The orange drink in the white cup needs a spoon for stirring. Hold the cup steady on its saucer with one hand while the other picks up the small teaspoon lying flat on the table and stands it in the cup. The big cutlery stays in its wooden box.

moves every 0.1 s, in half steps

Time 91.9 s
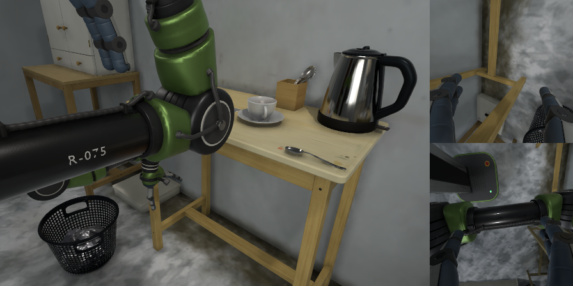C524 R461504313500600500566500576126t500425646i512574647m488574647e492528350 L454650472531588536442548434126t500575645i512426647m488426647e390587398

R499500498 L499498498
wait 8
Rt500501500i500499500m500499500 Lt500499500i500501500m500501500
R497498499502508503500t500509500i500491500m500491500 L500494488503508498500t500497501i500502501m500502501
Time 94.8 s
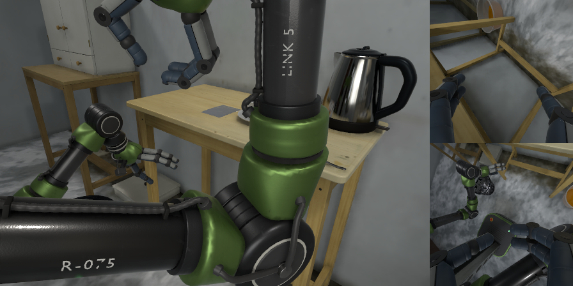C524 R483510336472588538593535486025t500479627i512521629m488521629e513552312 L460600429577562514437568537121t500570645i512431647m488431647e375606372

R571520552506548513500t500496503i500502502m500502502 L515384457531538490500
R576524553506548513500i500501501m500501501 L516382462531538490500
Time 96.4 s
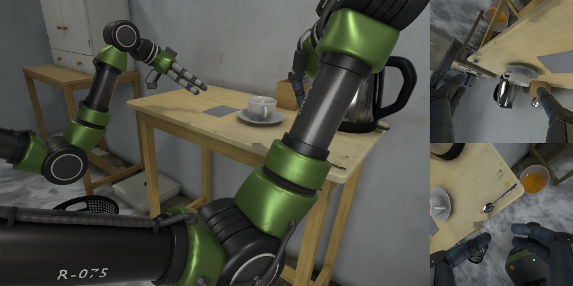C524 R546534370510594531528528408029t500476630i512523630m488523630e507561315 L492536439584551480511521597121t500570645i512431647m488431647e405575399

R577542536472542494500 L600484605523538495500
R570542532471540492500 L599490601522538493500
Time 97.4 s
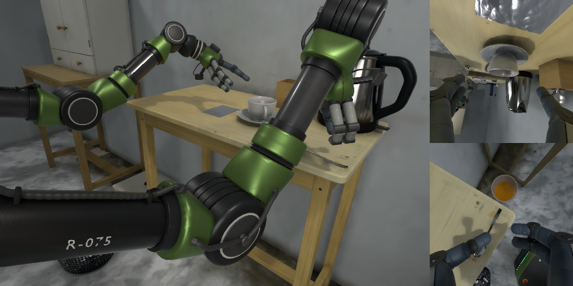C524 R563548376521598498491500400029t500476630i512523630m488523630e502557327 L518537460574553458549500587121t500570645i512431647m488431647e413545413

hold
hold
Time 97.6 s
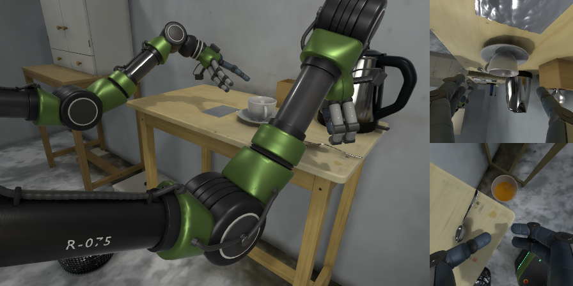C524 R563548376521598498491500400029t500476630i512523630m488523630e502557327 L518537460574553459549500587121t500570645i512431647m488431647e413545413

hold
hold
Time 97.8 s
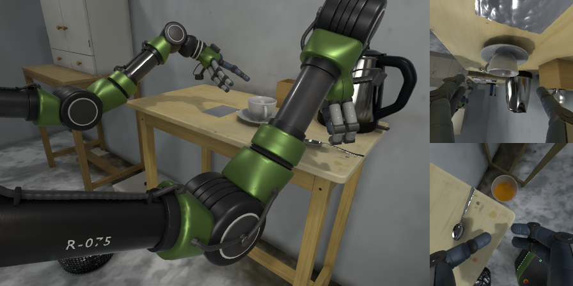C524 R563548376521598498491500400029t500476630i512523630m488523630e502557327 L518537460574553459549500587121t500570645i512431647m488431647e413545413

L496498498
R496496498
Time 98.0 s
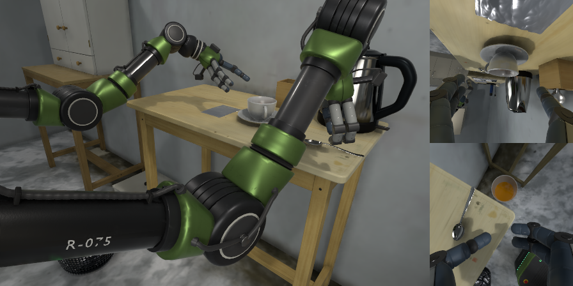C524 R563548376521598498491500400029t500476630i512523630m488523630e502557327 L518537459574553459549500587121t500570645i512431647m488431647e413546413

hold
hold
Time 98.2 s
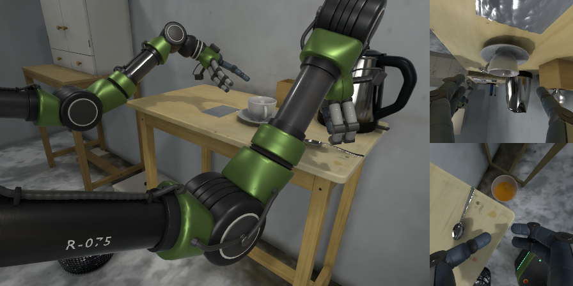C524 R563548376521598498491500400029t500476630i512523630m488523630e502557327 L518537459574553459549500587121t500570645i512431647m488431647e413546413

R497498499
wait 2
R508500509499498498500 L506510498500504500500
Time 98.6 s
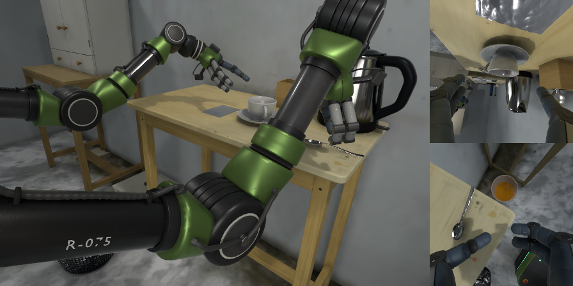C524 R563548376521598498491500400029t500476630i512523630m488523630e502557327 L518537459574553459549500587121t500570645i512431647m488431647e413546413

R520502520499494498500 L517524497501506497500
R541506538500490496500 L534540490501508497500
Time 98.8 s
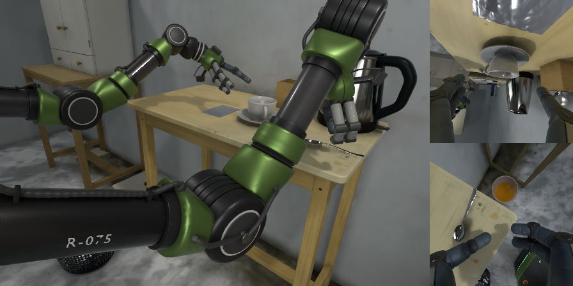C524 R564548378521598498493499400029t500476630i512523630m488523630e502556327 L520539459573553457551500586121t500570645i512431647m488431647e413545413

R557510552500486493500 L547552484501506497500
R566516560500484493500 L557556474500506500500
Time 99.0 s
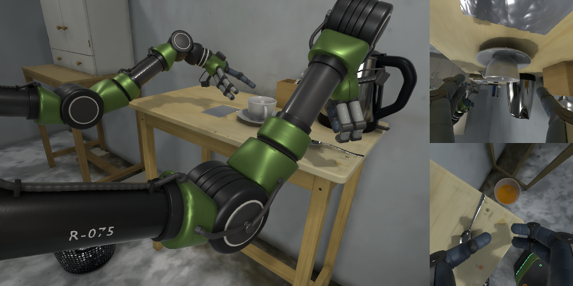C524 R570549382523597499497499400029t500476630i512523630m488523630e503553328 L524543458573553456552500585121t500570645i512431647m488431647e414544412

R567520561502482492500 L560554467t500496500i500504500m500504500
R559526555502484492500 L553544469t500497501i500502500m500502500
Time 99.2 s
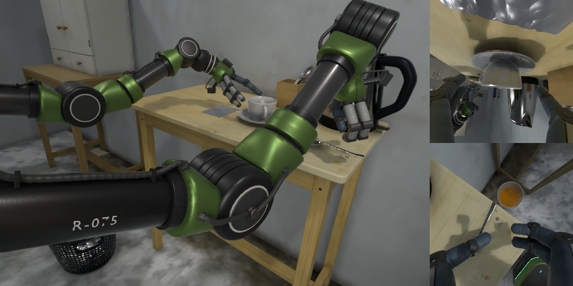C524 R575551387524597500502499400029t500476630i512523630m488523630e505549329 L529548455572553454554500584117t500568646i512433647m488433647e416542411

R548532545502488492500 L542532473t500497500i500502500m500502500
R534536531501492494500 L528522480t500496500i500504500m500504500
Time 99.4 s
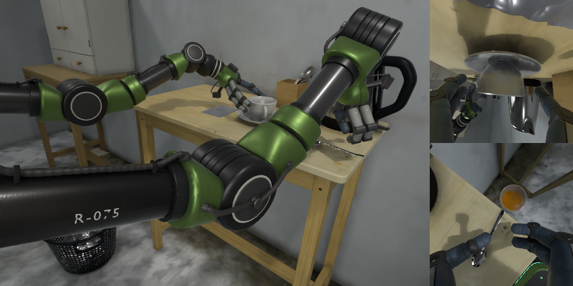C524 R579554391526596501505499400029t500476630i512523630m488523630e505545330 L533551453572553454554500584115t500566646i512434647m488434647e418541409

R521540518 L516514485
R510538508 L508508490t500496500i500504500m500504500
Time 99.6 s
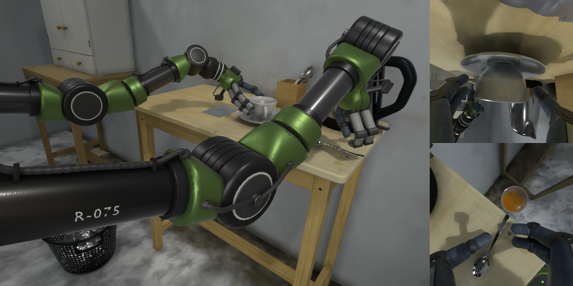C524 R581557393527596501506499400029t500476630i512523630m488523630e506544330 L534552452572553455553500584108t500563646i512438647m488438647e419540408

R504534502 Lt500496500i500504500m500504500
R501526502 Lt500496500
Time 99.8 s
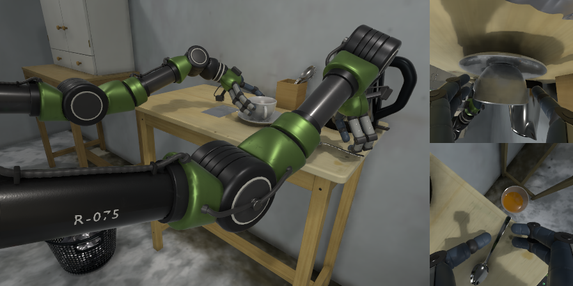C524 R582560393527596501506500400029t500476630i512523630m488523630e505546330 L535552452572553455553500585104t500561646i512440647m488440647e419540408

R500520500 Lt500496500i500504500m500504500
Lt500496500i500504500m500504500
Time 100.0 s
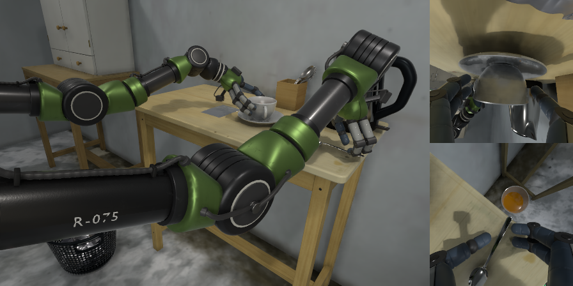C524 R582562393527596501506500400029t500476630i512523630m488523630e505547330 L535552452572553455553500585100t500559646i512442647m488442647e419540408

Lt500496500
Lt500496500i500504500m500504500
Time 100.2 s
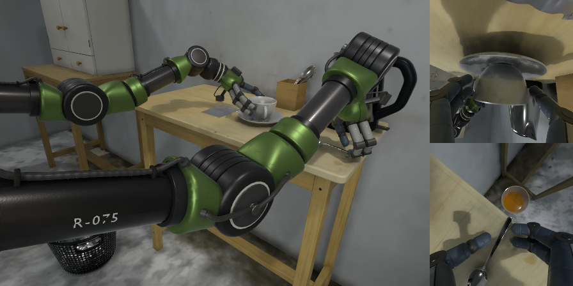C524 R582562393527596501506500400029t500476630i512523630m488523630e505547330 L535552452572553455553500585094t500556646i512444647m488444647e419540408

Lt500496500i500504500m500504500
Lt500496500i500504500m500504500
Lt500496500i500504500m500504500
Lt500496500i500504500m500504500
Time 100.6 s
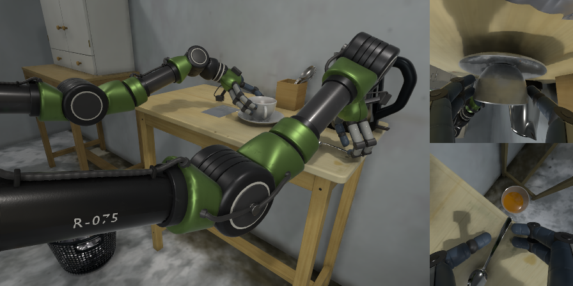C524 R582562393527596501506500400029t500476630i512523630m488523630e505547330 L535552452572553455553500585086t500552646i512448647m488448647e419540408

Lt500496500i500504500m500504500
L494496499t500496500i500504500m500504500
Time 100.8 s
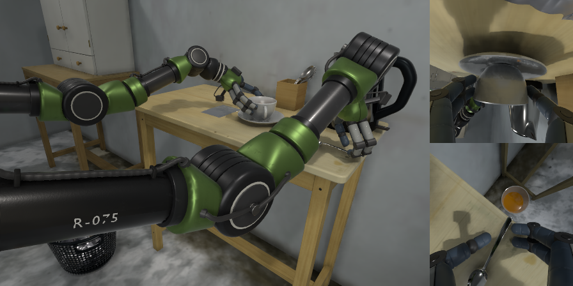C524 R582562393527596501506500400029t500476630i512523630m488523630e505547330 L535552452572553455553500585083t500550646i512451647m488450647e419540408

Lt500501500i500504500m500499500
Li500504500m500499500
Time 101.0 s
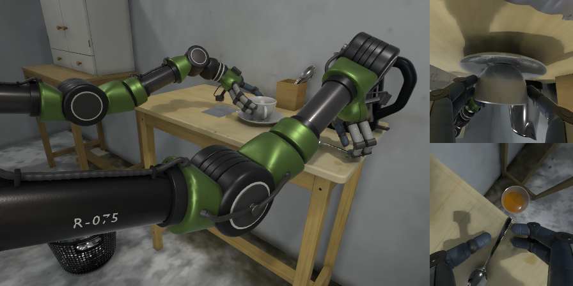C524 R582562393527596501506500400029t500476630i512523630m488523630e505547330 L535552452572553455553500585082t500551646i512453647m488449647e419540408

Li500504500
Li500505500
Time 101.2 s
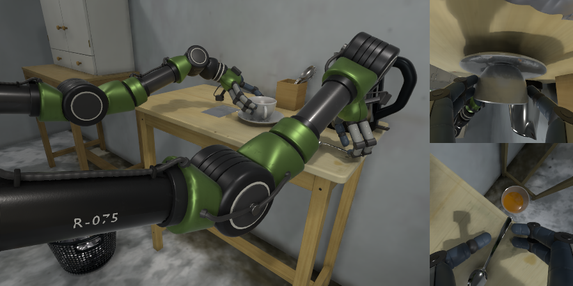C524 R582562393527596501506500400029t500476630i512523630m488523630e505547330 L534552452572553455553500585083t500551646i512454647m488449647e419540408

Lt500497500i500502500m500502500
Lt500493500i500504500m500505500
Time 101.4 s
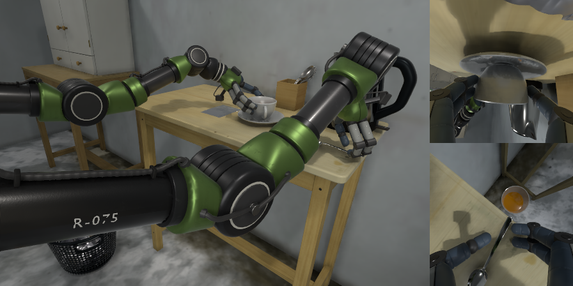C524 R582562393527596501506500400029t500476630i512523630m488523630e505547330 L534552452572553455553500585082t500551646i512454647m488450647e419540408

R496500498
Lt500493500i500506500m500505500
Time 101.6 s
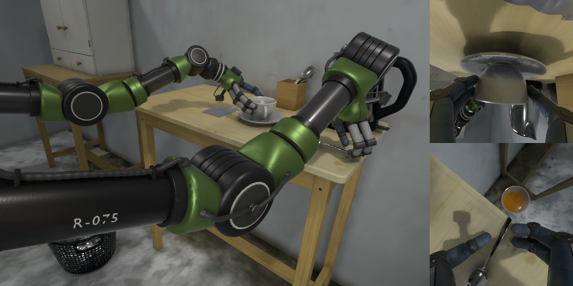C524 R582563393527596501506500400029t500476630i512523630m488523630e505547330 L534552452572553455553500585080t500550646i512454647m488451647e419540408

R495504496 Lt500493500m500505500
R496506498 Li500507500
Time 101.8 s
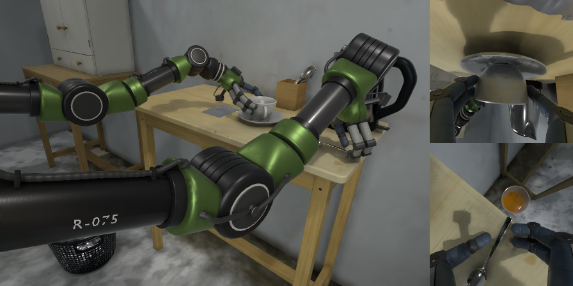C524 R582563393527596501506500400029t500476630i512523630m488523630e505548329 L534552452572553455553500585080t500549646i512454647m488451647e419540408

R496508498
R499508498
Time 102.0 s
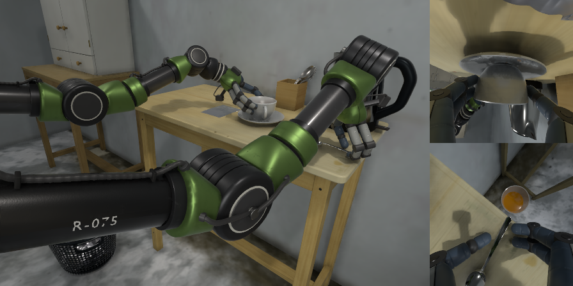C524 R582564393527596501506500400029t500476630i512523630m488523630e505549329 L534552452572553455553500585080t500549646i512455647m488451647e419540408

R497510499
R497512499
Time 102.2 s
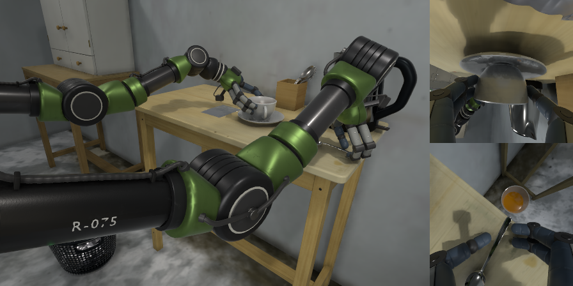C524 R582564393527596502506500400029t500476630i512523630m488522629e505549329 L534552452572553455553500585080t500549646i512455647m488451647e419540408

R497496499
R497496499m500501502
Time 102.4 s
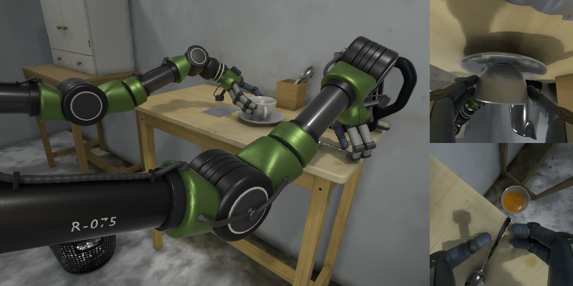C524 R582564393527596501506500400029t500476629i512523630m488522629e505549329 L534552452572553455553500585080t500549646i512455647m488451647e419540408

hold
hold
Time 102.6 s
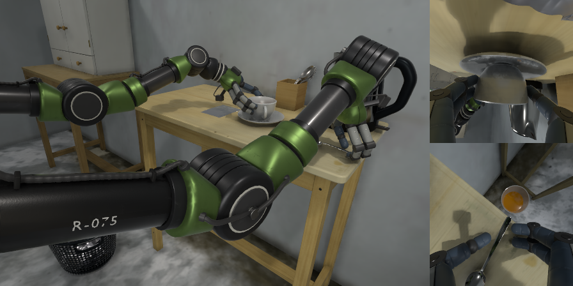C524 R582564393527596501506500400029t500476630i512523630m488522630e505549329 L534552452572553455553500585079t500549645i512455647m488451647e419540408

hold
hold
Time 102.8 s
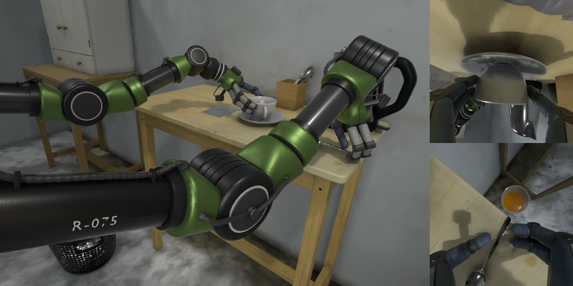C524 R582564393527596501506500400029t500476630i512523630m488522630e505549329 L534552452572553455553500585079t500549645i512455647m488451647e419540408

Rt500505500i500495500m500495501
Rm500495500
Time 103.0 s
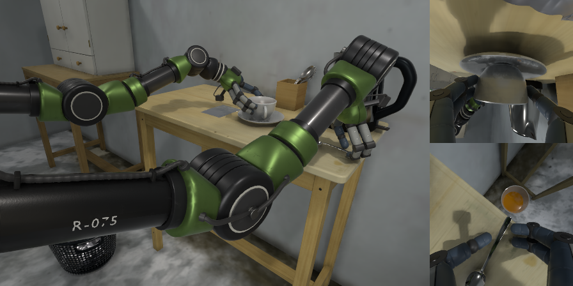C524 R582564393527596501506500400025t500478630i512521630m488521631e505549329 L534552452572553455553500585079t500549645i512455647m488451647e419540408

Rt500505500i500495500m500495500
Rt500505500i500495500m500495500
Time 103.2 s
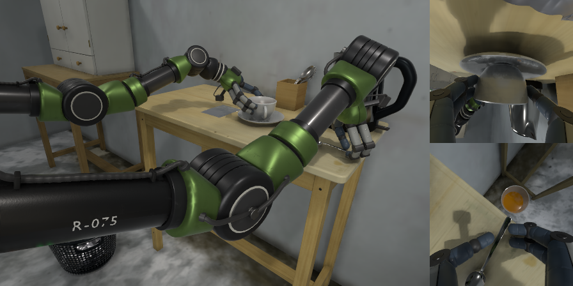C524 R582564392527596501506500400019t500481630i512518630m488518630e505549329 L534552452572553455553500585079t500549645i512455647m488451647e419540408

Rt500505500i500495500m500495500
Rt500505500i500495500m500495500
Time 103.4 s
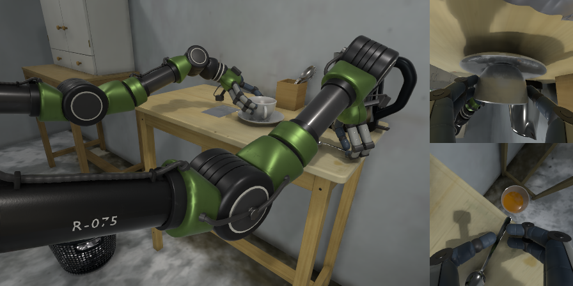C524 R582564393527596501506500400013t500484630i512515630m488515630e505549329 L534552452572553455553500585079t500549645i512455647m488451647e419540408

Rt500505500i500495500m500495500
Rt500505500i500495500m500495500
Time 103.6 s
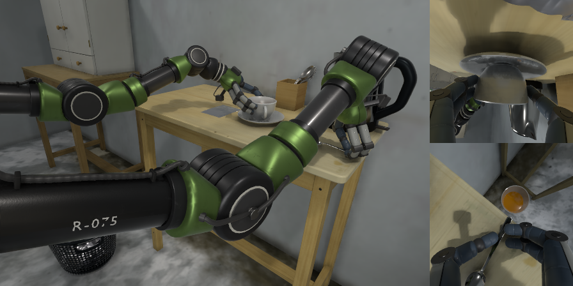C524 R582564393527596501506500400007t500487630i512512631m488512630e505549329 L534552452572553455553500585079t500549645i512455647m488451647e419540408

Rt500505500i500495500m500495500
Rt500505500i500495500m500495500
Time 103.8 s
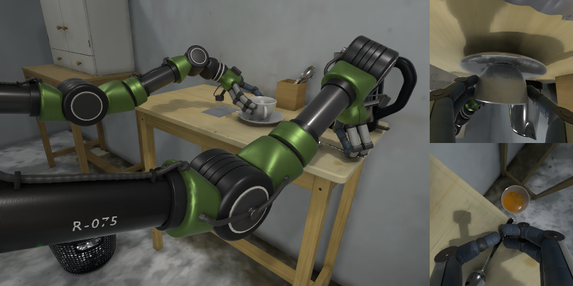C524 R582564393527596501506500400003t500490630i512510631m488510630e505549329 L534552452572553455553500585079t500549645i512455647m488451647e419540408

Rt500505500i500495500m500495500
Rt500501500i500499500m500500501
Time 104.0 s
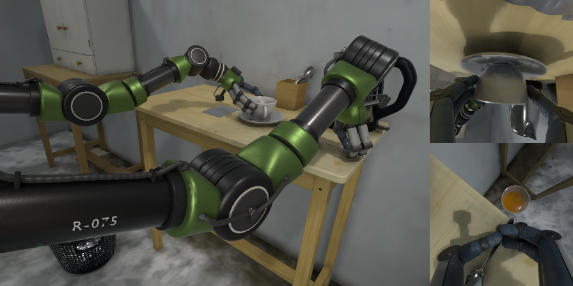C524 R582564393527596501506500400000t500493630i512506631m488507631e505549329 L534552452572553455553500585079t500549645i512455647m488451647e419540408

Rt500501498i500499499m500499499
Rt500502498
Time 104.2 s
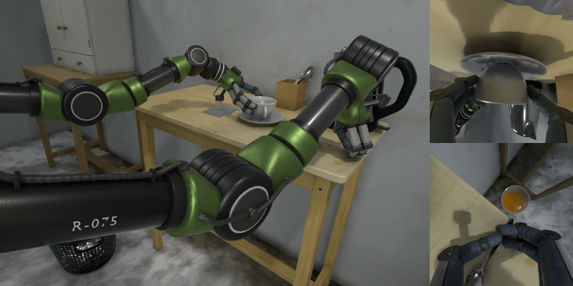C524 R582564393527596501506500400000t500493629i512506630m488507630e505549329 L534552452572553455553500585079t500549645i512455647m488451647e419540408

R497496499
R497490499t500503499i500498499m500497499
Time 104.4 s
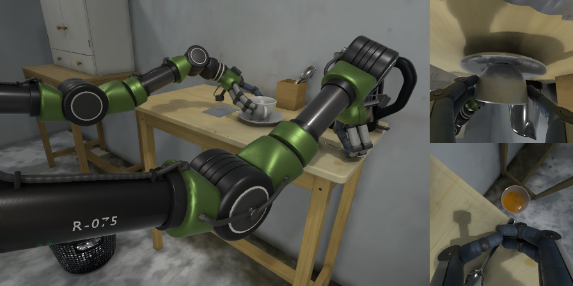C524 R582564393527596501506500400000t500494628i512506630m488507630e505549329 L534552452572553455553500585079t500549645i512455647m488451647e419540408

R497480499
R497468499t500501500i500499500m500498500
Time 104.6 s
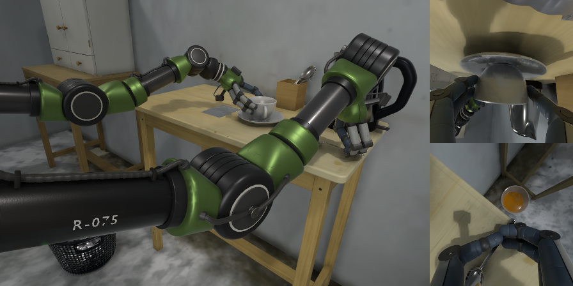C524 R582562393527596501506500400000t500494629i512505629m488507630e505548329 L534552452572553455553500585079t500549645i512455647m488451647e419540408

R497458499
R497446499
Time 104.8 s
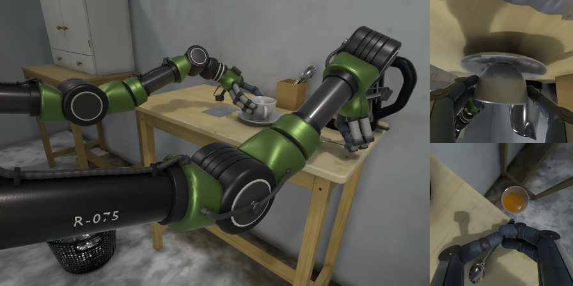C524 R582559393527596501506500400000t500494629i512505630m488506630e505547330 L534552452572553455553500585079t500549645i512455647m488451647e419540408

R497440499
R497438499t500502499
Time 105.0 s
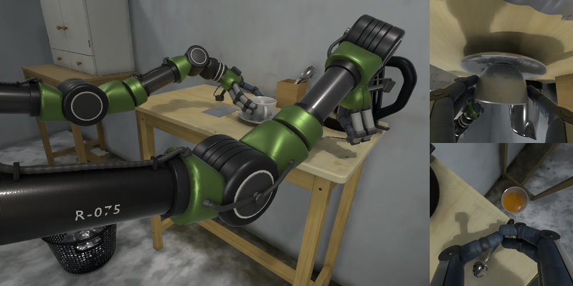C524 R582554393527596501506500400000t500494629i512505630m488507631e506544330 L534552452572553455553500585079t500549645i512455647m488451647e419540408

R497446499
R497458499i500499500m500498499
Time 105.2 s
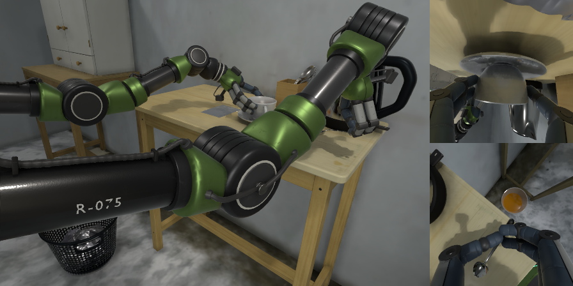C524 R582550393527596501506500400000t500494629i512505630m488507631e507540331 L534552452572553455553500585079t500549645i512455647m488451647e419540408

R497470499
hold
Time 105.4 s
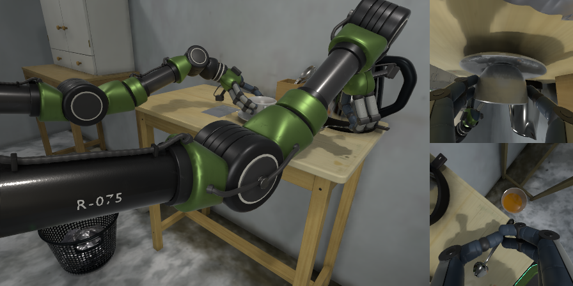C524 R582548393527596501506500400000t500494629i512505630m488507631e507538331 L534552452572553455553500585079t500549645i512455647m488451647e419540408

Rt500503499
hold
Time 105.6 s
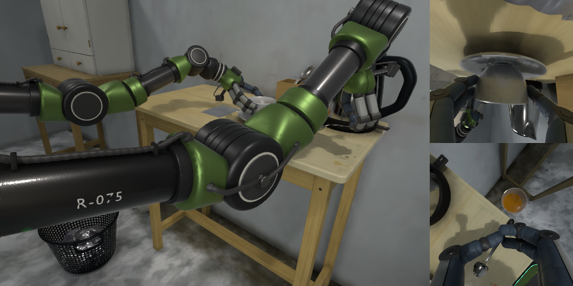C524 R582547393527596501506500400000t500494629i512505630m488507631e507538331 L534552452572553455553500585079t500549645i512455647m488451647e419540408

hold
R492488517500494496500
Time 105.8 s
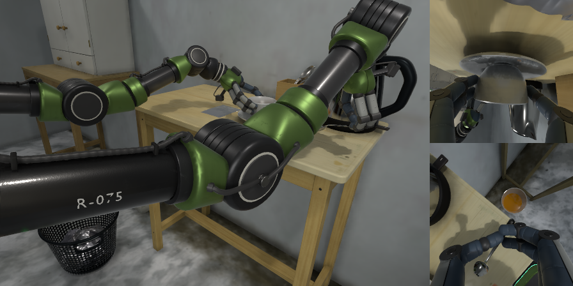C524 R582547393527596501506500400000t500494629i512505630m488507631e507538331 L534552452572553455553500585079t500549645i512455647m488451647e419540408

R486476537501488490500
R475458568501480483500
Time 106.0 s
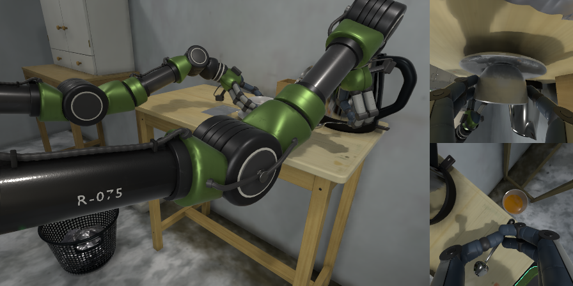C524 R581546396530595502510500400000t500494629i512505630m488507631e507537332 L535552452572553455553500585079t500549645i512455647m488451647e419540408

R466446592502472477500
R457438608503468475500
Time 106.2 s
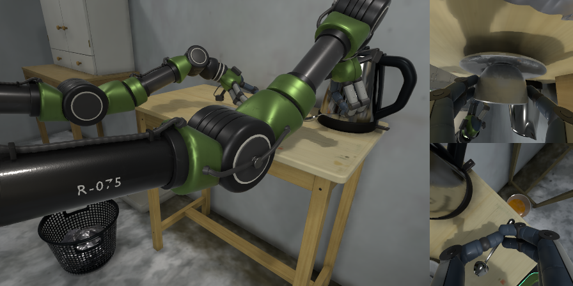C524 R579541404535593505518499402000t500494629i512505630m488507631e505534335 L535552452572553455553500585079t500549645i512455647m488451647e419540408

R453438613503468472500
R450438612503468472500t500503498i500498499m500496498
